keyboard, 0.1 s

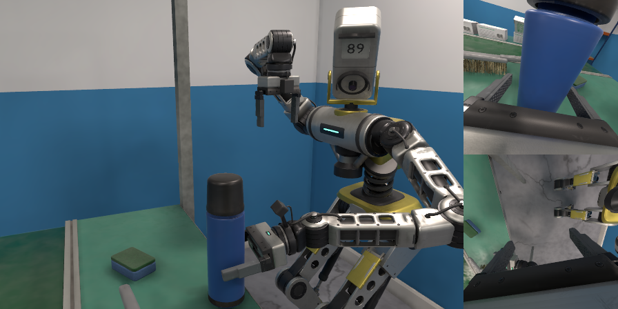R 127 154 1017, 0 100 0, 84 0 54, 110. L -24 384 674, -95 17 -25, -25 0 97, 110. Camera 476, 0 24 97, 100 1 0

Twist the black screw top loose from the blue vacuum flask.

R> e1 L> a1 f1
